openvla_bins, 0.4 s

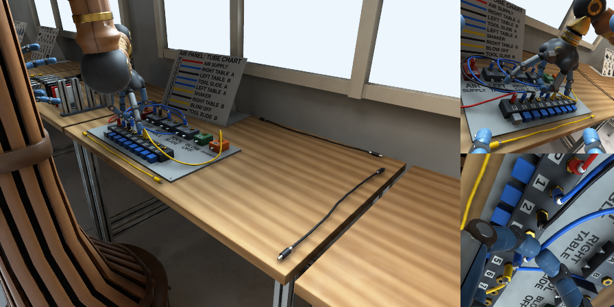R -370 -135 1204, 1 90 44, 87 -22 45, 0, tips 0 -9 164, 121 0 174, 0 10 164, -121 0 175. L -663 -279 1169, 98 -10 16, 4 -71 -70, 195, tips 0 110 179, 110 0 179, 0 -109 179, -109 0 179. Camera 505, 0 -90 -44

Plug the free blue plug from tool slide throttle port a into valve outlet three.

128 128 128 128 128 128 0 128 128 128 128 128 128 128 128 128 128 128 128 128 128 128 128 128 128 255 128 128 128 128 128 128 128 128 128 128 128 128
